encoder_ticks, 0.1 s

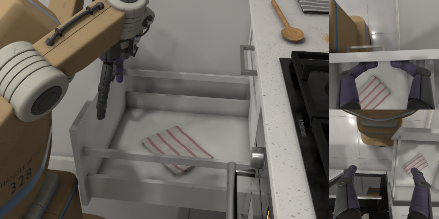R joints 164 -17 -115 47 55 115 -153, 327 44 834, -12 0 -99, 0 100 0, 126, tips 0 -74 146, 0 74 147. L joints 22 143 0 129 -78 55 33, 209 448 651, -42 1 -91, 0 100 0, 26, tips 0 21 130, 0 -21 130. Torso joints 58. Camera 543 -623 1245, -13 83 -55, 99 15 0
3916,1853,743,2581,2678,3358,311,126,0,-74,146,0,74,147,2296,3671,2043,3517,1164,2676,2419,26,0,21,130,0,-21,130,58

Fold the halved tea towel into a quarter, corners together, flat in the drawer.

3917,1853,743,2582,2678,3358,311,126,0,-74,146,0,74,147,2314,3668,2036,3532,1160,2677,2422,27,0,21,130,0,-21,130,58
